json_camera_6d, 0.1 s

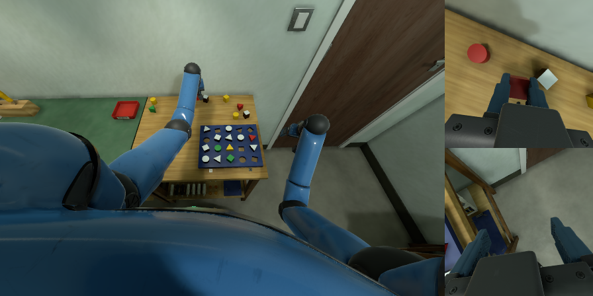R 349 -60 733, 11 9 99, 97 22 -13, 94. L -159 -330 907, -10 11 99, 97 -21 12, 28. Base. Camera 1486, 0 -50 -87
{"right": {"position": [0.349, -0.060, 0.733], "rotation": [0.229, -0.972, 0.057, 0.967, 0.220, -0.131], "gripper": 0.094}, "left": {"position": [-0.159, -0.330, 0.907], "rotation": [-0.223, -0.971, 0.083, 0.970, -0.212, 0.118], "gripper": 0.028}, "base": [0.000, 0.000, 0.000]}

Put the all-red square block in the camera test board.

{"right": {"position": [0.349, -0.060, 0.733], "rotation": [0.229, -0.972, 0.056, 0.967, 0.220, -0.131], "gripper": 0.094}, "left": {"position": [-0.137, -0.302, 0.877], "rotation": [-0.215, -0.973, 0.085, 0.972, -0.205, 0.114], "gripper": 0.000}, "base": [0.000, 0.000, 0.000]}
